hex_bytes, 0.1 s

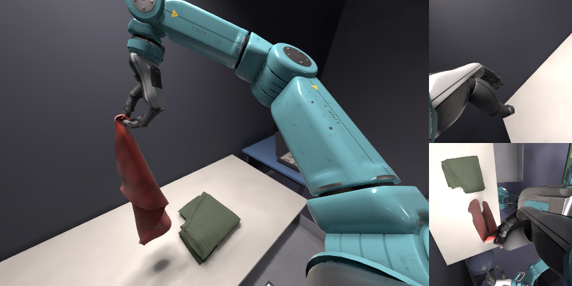R -204 109 332, -77 64 -1, 60 71 -37, 0, tips 12 40 124, 21 53 125, 4 55 125. L -535 317 80, -12 97 23, 45 26 -85, 56, tips 15 -11 125, 22 -82 125, 4 -83 125. Base. Head -38 28. Camera 1600, 0 47 88, 100 0 0

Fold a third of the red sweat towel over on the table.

75381284E7E27F68A0FFF800800800800800800800800800800800800800800800687800800800800800800800800800800800800800800
